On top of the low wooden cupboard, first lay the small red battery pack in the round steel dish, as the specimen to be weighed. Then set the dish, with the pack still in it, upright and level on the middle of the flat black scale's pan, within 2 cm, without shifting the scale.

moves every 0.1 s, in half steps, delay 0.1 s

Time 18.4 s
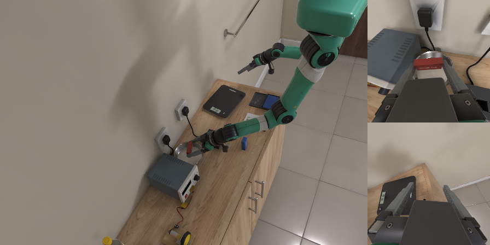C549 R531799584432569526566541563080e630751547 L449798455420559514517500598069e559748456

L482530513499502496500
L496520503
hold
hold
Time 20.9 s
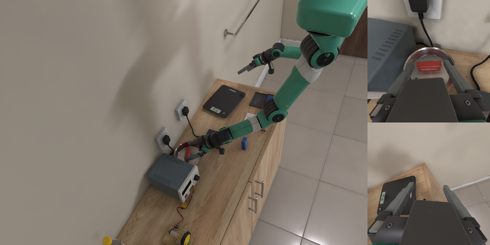C549 R531799584432569526566541563080e630751547 L447806457422561513516499599080e550744456

L530488464520454499500
L530500460524448500500
L529504458524446500460
L529506458525446502460
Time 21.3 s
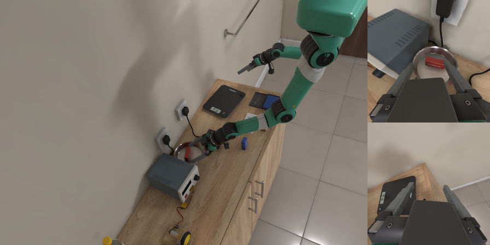C549 R531799584432569526566541563080e630751547 L453803450421561499488487598080e559748458

L527508459525446502460
L528510461523448504465
L522506466519456505500
L518506475515466504500
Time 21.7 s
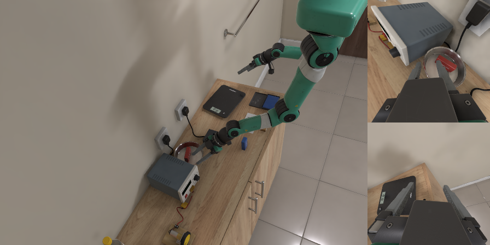C549 R531799584432569526566541563080e630751547 L458805443423562482458472586034e563749459

L511504484509478503500
hold
hold
hold
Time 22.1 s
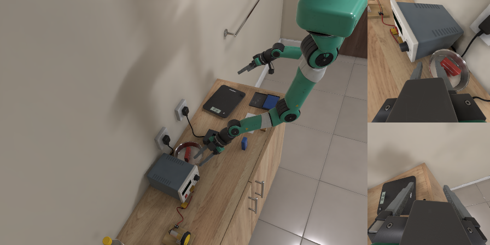C549 R531799584432569526566541563080e630751547 L459805440425562476448467579034e564749459

hold
L490514500500504500500
L480528499
L471542499498506502500
L469546499
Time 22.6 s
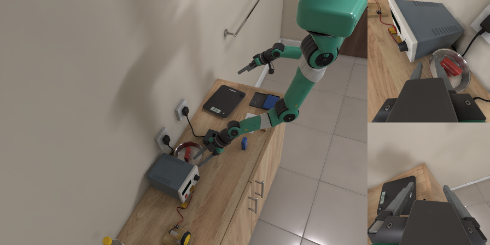C549 R532799584432569526566541563080e630751547 L458808440425562477449468580034e562749459

L476540502
L484528503500502500500
L492516503
hold
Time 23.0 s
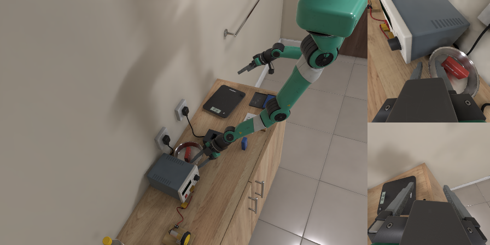C549 R531799584432569526566541563080e630751547 L453815440424561478451468581034e553745458

hold
hold
L500500500500500500466
hold
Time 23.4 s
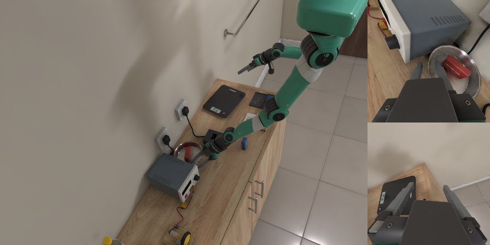C549 R531799584432569526566541563080e630751547 L453816440424561478451468581034e552745458

hold
hold
hold
hold
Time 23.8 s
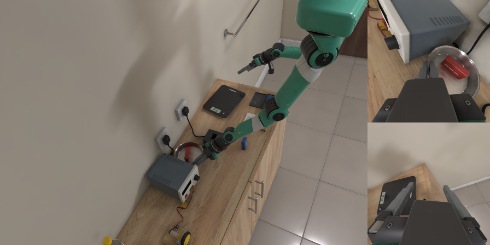C549 R531799585432569526566541563080e630751547 L453815441423561478451467581006e552745458

L502500498
L502488498502500500500
L504470499502502500500
L509440515502506502500
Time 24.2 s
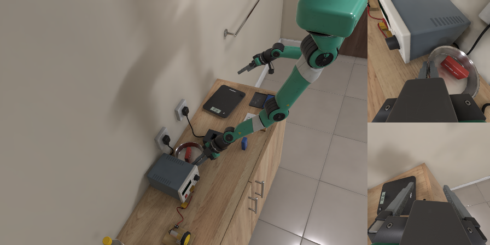C549 R532799584432569526566541563080e630751547 L453814440424561478451468581006e552745458

L519420537505512503500
L541422570505522503500
L561438595503528504500
L573464613500532502500
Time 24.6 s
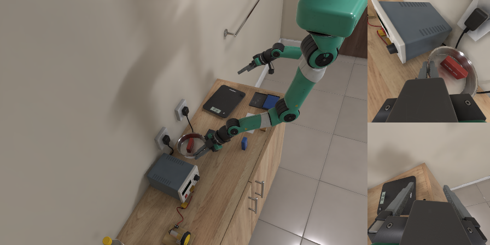C549 R531799584432569526566541563080e630751547 L458802448422562487459466585006e563749459

L574482621500532502500
L573494625502532502500
L569496628502532502500
L563498631502532502500
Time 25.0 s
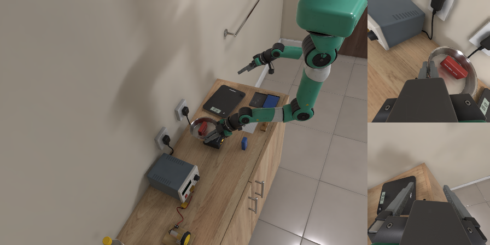C549 R532799584432569526566541563080e630751547 L472799470421561502476467591006e579752461

L558498634502532502500
L551500639502532502500
L547500642504532501500
L541498643504532499500
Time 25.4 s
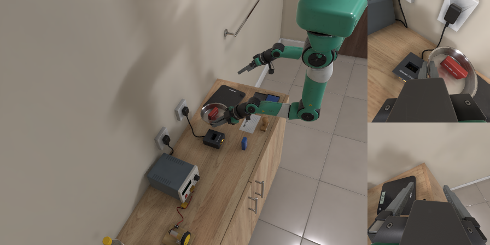C549 R532799584432569526566541563080e630751547 L483799493423561517494467594006e586752460

L537498644504532499500
L533502644502532500500
L531508643502532500500
L528514627504528499500
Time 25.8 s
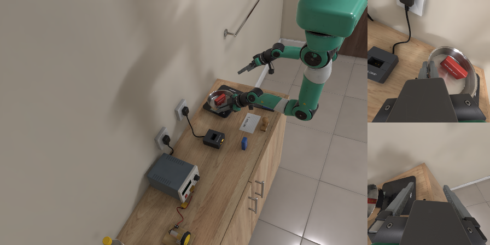C549 R532799584432569526566541563080e630751547 L490799518427561531512467594006e583752461

L522520604504524499500
L514526567504518499500
L506526535
L502518514
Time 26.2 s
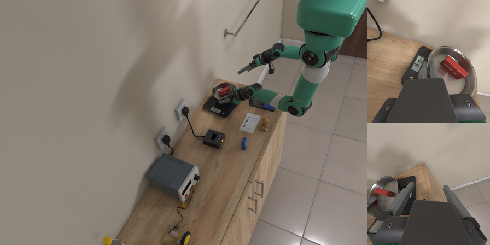C549 R532799585432569526566541563080e630751547 L493804535432561541525467591006e577751467

L501508504502502500500
L500500502
hold
hold
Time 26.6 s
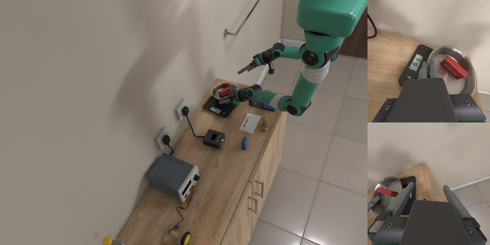C549 R532799584432569526566541563080e630751547 L494805536433561542526466590006e576751468

L500498500504500499500
L500500500
L500508502
L499516504504500497500
L499522506505500495500
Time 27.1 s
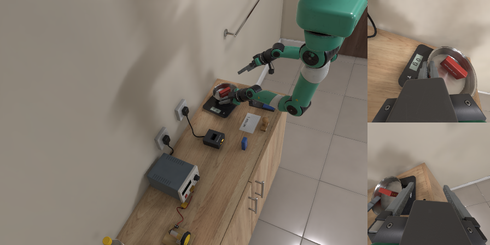C549 R532799584432569526566541563080e630751547 L494806536433561543526466590006e576751468

L499524504505500495500
L499518504505500495500
L499512504
L500506502
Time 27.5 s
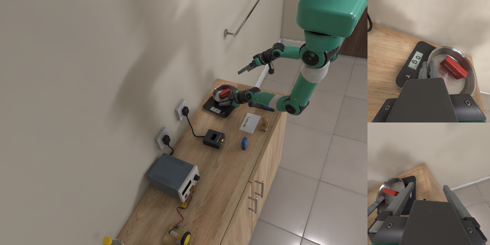C549 R532799584432569526566541563080e630751547 L493810537435562544525463589006e575751469

hold
hold
hold
L500502500500500500524
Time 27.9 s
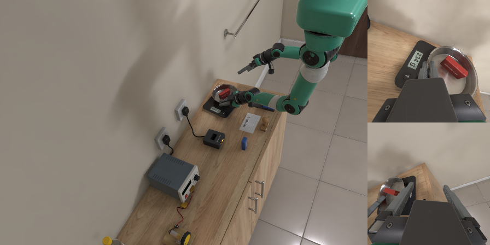C549 R531799584432569526566541563080e630751547 L493811537435562544525462589006e574751470

hold
hold
hold
L504494497
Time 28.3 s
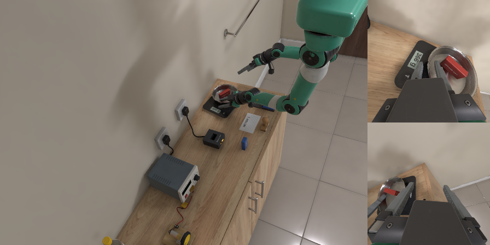C549 R531799584432569526566541563080e630751547 L493811537435562544525462589030e574751470

L507482493
L516462485
L528438475
L543420468500500502540
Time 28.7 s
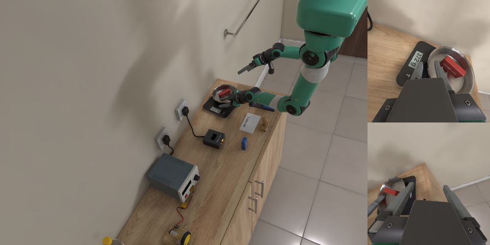C549 R531799584432569526566541563080e630751547 L494808536435562544525462589030e576751468

L555412468503500504500
L564412473503500508500
L569416478505500507500
L562428483505500507500
